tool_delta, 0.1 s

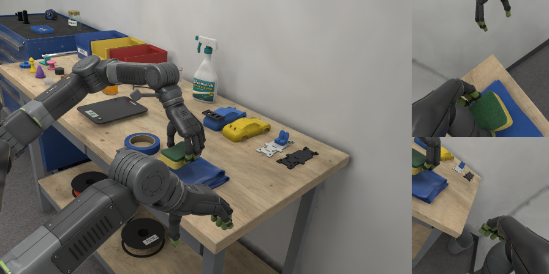R 21 493 531, 11 99 8, 80 -14 59, 80, tips 15 -1 124, 21 94 126, 4 95 126, -13 95 121, -28 96 107. L -26 516 839, 0 100 1, -71 0 70, 48, tips 16 -9 125, 21 -73 126, 4 -71 126, -13 -68 122, -28 -67 109. Camera 595, 4 47 88, 100 -8 0

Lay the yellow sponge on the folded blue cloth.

R500500500t500500500r500499500l500500500 L502487507500500500485t499493500i500503499m500502499r500502500l500500500
